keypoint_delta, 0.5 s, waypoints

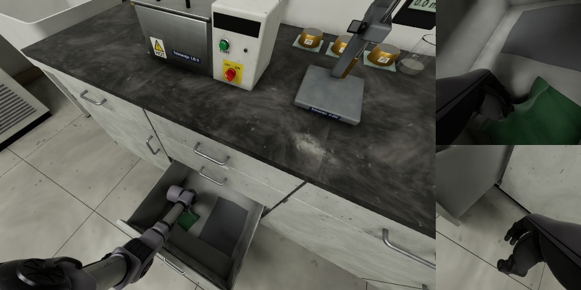R 223 813 -224, -21 90 -38, 43 43 79, 41, tips 15 19 124, 23 75 125, 5 75 125, -11 40 66, -27 38 59. L -164 1024 239, -29 94 -19, -78 -35 -51, 0, tips 13 -40 124, 21 -49 125, 5 -49 125, -12 -43 55, -28 -40 51. Base. Head 29 57. Camera 1170, 0 84 54, 100 0 0

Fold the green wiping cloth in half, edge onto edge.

R500500500498498497502502504t500500501i500500500m500500500r500500500l500500500 L502501515508501496506501499t509459475i498524487m500520486r500501500l500500500
